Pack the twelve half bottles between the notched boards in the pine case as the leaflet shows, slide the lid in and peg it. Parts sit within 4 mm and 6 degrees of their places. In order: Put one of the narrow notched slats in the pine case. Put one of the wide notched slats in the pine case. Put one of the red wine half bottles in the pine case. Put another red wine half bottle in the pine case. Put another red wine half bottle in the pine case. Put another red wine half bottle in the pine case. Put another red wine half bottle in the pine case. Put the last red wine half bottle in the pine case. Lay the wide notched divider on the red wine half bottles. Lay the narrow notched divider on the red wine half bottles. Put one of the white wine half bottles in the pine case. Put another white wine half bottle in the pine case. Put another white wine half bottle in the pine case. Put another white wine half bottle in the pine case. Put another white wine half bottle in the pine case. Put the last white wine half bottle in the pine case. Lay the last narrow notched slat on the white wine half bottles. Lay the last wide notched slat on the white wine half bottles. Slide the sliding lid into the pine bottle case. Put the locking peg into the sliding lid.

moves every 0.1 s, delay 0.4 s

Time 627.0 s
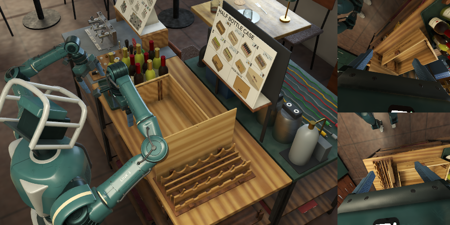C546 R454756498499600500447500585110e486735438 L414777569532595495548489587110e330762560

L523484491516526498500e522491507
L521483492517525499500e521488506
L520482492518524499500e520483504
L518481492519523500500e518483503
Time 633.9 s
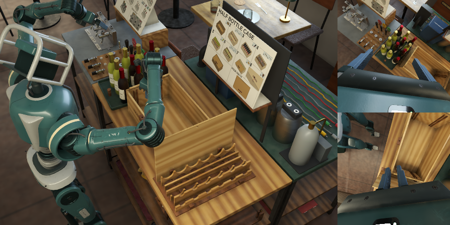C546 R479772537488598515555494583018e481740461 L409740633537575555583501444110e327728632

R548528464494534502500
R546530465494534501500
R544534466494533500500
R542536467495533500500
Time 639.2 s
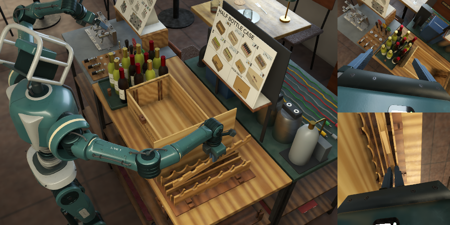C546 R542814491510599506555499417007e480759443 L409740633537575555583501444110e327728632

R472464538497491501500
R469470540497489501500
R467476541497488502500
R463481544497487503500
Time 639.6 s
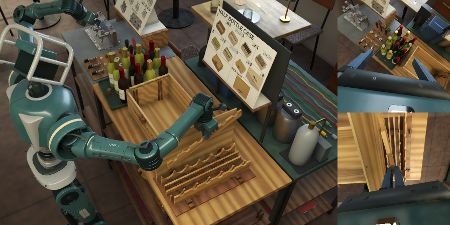C546 R533794505513599506563496422007e480751445 L409740633537575555583501444110e327728632

R462488545497486503500
R461495546497484503500
R461502545497482504500e500493535
R461509545498479504500e499496535
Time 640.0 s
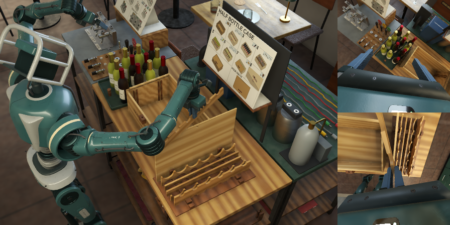C546 R519781522510599503575494434007e481744456 L409740633537575555583501444110e327728632

R461514544499477504500
R462521542500474504500
R465526539501472504500
R467531534502470503500
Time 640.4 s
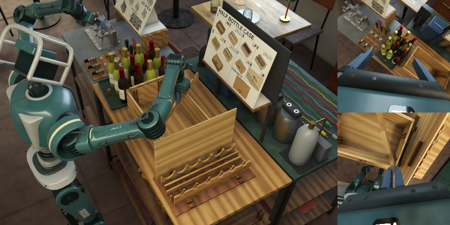C546 R501781545504600500591496460007e482740475 L409740633537575555583501444110e327728632

R470533529504469502500
R476534524505469501500
R481534520505470500500
R487531514504476500500
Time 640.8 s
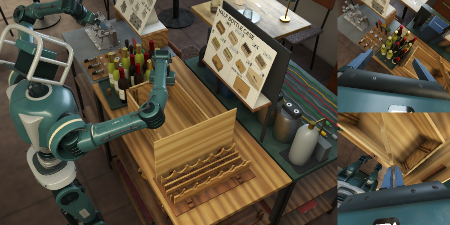C546 R487790560499600500600501495007e481743486 L409740633537575555583501444110e327728632

R492526508503484500500
R496519504501492500500
R499511501
R500504500500500500500
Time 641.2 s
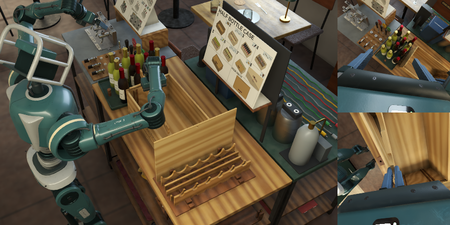C546 R478805570497600505592501540007e482751493 L409740633537575555583501444110e327728632

R500501500
hold
hold
R501502500
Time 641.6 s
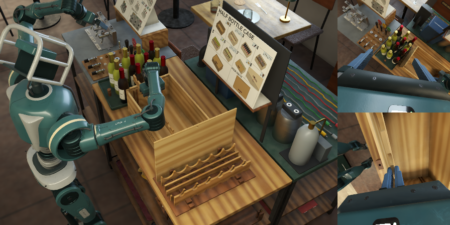C546 R476812572496600507587500550007e482756495 L409740633537575555583501444110e327728632

R501505501
R500509501
R500511500
R500512499
R501511498499500499500e500501500
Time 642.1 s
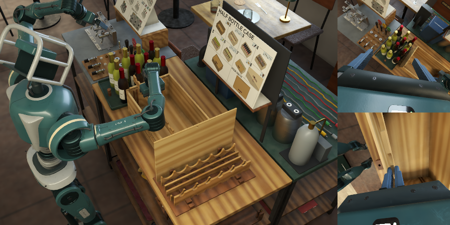C546 R477813572496600507587500550007e482757495 L409740633537575555583501444110e327728632

R502510498e500500501
R502509498498500499500
R501510499497500498500
R500510500497500498500
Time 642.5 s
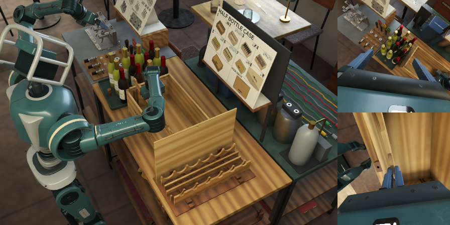C546 R477819571497600506587500550007e482759495 L409740633537575555583501444110e327728632

R499511501498500499500
R499514501499500499500
R500521501
R500528501
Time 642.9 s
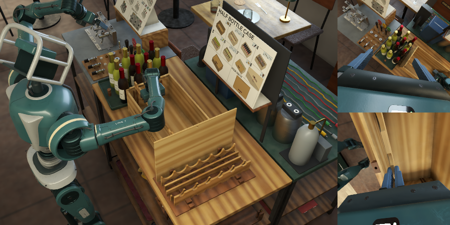C546 R477822571499600503587500550007e482759496 L409740633537575555583501444110e327728632

R500534502500500500500
R500537502
R501534501
R501527501
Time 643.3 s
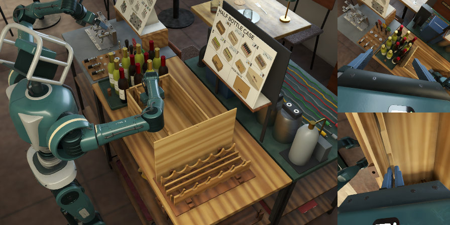C546 R477830571500600501587500550007e481762498 L409740633537575555583501444110e327728632

R501517500
R501508500
hold
R501500501
